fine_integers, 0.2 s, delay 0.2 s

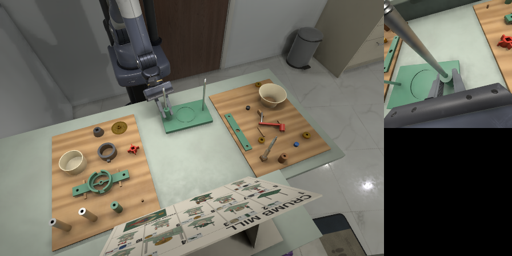R 489 53 901, 72 8 -69, 12 -99 0, 22. Base. Camera 1039 -62 1582, -53 22 -82, 38 93 0
48936,5252,90060,-28435,-1730,-12158,2182,0,0,0

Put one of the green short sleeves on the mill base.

49024,5221,89268,-28435,-1722,-12165,1579,9,-13,2
